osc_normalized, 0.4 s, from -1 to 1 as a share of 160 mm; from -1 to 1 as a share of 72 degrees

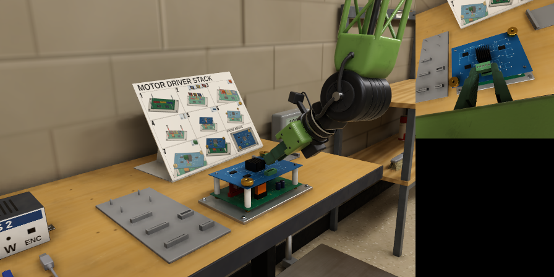R 829 119 905, 69 -33 -65, -43 -90 -1, 27. Base. Camera 649 840 1157, 41 -88 -26, -91 -41 -5

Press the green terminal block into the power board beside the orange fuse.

[0.001, 0.002, -0.025, -0.005, 0.001, 0.006, 0.97, 0.000, 0.000, 0.000]
